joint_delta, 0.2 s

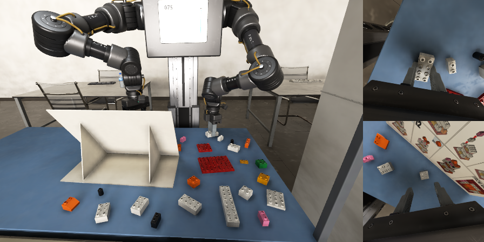R joints 76 27 -124 136 -68 -37 -30, 276 -218 132, 0 0 -100, 70 -71 -1, 52. L joints 54 9 -131 120 -68 -54 131, 169 145 19, 0 0 -100, 96 29 0, 30. Torso joints 904. Base. Camera 996 -26 436, -92 1 -38, 2 100 -2

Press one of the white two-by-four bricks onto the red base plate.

R500501500500500500499500 L529480505545446518582470 B500500500
